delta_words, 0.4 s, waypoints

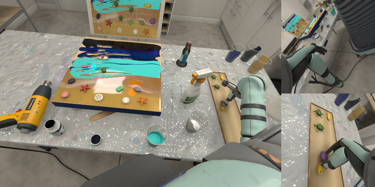R 466 585 357, -20 96 -17, 71 27 65, 16, tips 13 18 104, 12 58 105, 5 36 59. L -563 510 -91, 6 100 -5, -66 0 -75, 81, tips 13 16 100, 18 -95 101, 3 -95 102. Base. Head -25 50. Camera 610, 4 83 56, 100 -5 0

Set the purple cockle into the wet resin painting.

R left 1 down 1 near 1 tipright 1 close 15t500503499i500498500m500500500 L right 0t500500500i500500500 B500500500 E501500
